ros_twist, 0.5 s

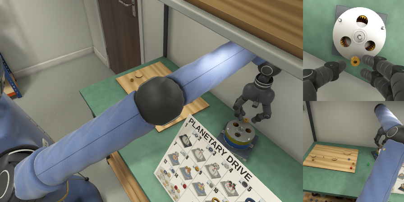R 942 -399 117, 0 0 -100, -49 87 0, 28, tips 0 -26 176, 15 25 178, -15 24 178. Base. Camera 293 -747 844, 34 62 -71, 87 -49 -2

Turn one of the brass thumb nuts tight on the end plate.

twist: {linear: {x: -0.008, y: 0.010, z: 0.001}, angular: {x: 0.01, y: 0.01, z: 1.85}}
gripper: {position: 0.028}
thumb: {thumb_x: 0.000, thumb_y: 0.000, thumb_z: 0.000}
index: {index_x: 0.000, index_y: 0.000, index_z: 0.000}
middle: {middle_x: 0.000, middle_y: 0.000, middle_z: 0.000}
cmd_vel: {linear: {x: 0.000, y: 0.000}, angular: {z: 0.000}}
